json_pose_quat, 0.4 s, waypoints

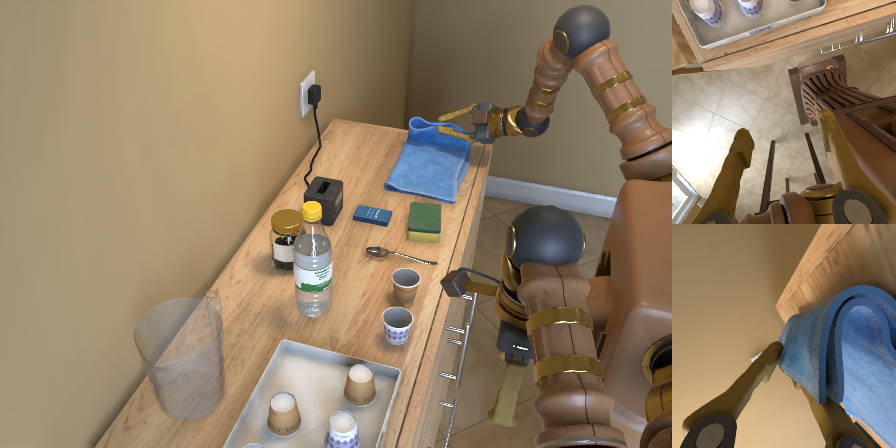R 480 -568 73, 94 -18 -30, -9 71 -70, 5. L 258 268 196, 0 0 -100, 0 -100 0, 80. Camera 297 794 789, 25 -76 -60, -95 -32 0
{"right": {"position": [0.480, -0.568, 0.073], "rotation": [0.517, -0.251, 0.767, -0.284], "gripper": 0.005}, "left": {"position": [0.258, 0.268, 0.196], "rotation": [0.001, 1.000, 0.000, 0.001], "gripper": 0.080}}

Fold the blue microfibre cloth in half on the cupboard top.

{"right": {"position": [0.480, -0.536, 0.073], "rotation": [0.486, -0.306, 0.751, -0.327], "gripper": 0.007}, "left": {"position": [0.259, 0.268, 0.195]}}
